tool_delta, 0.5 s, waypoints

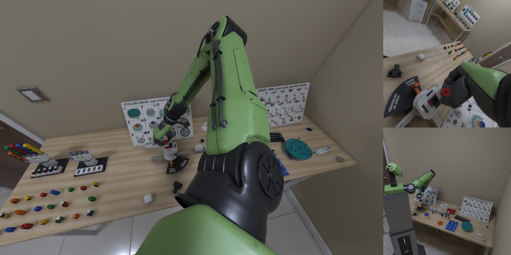R -138 563 375, 2 99 11, -86 7 -50, 17, tips 15 29 124, 23 61 125, 6 61 125, -10 40 61. Base. Head -58 50. Camera 757, 0 77 64, 100 0 0

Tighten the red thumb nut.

R498498500488521562485t501512497i499494498m500494498r500501496 B500500500
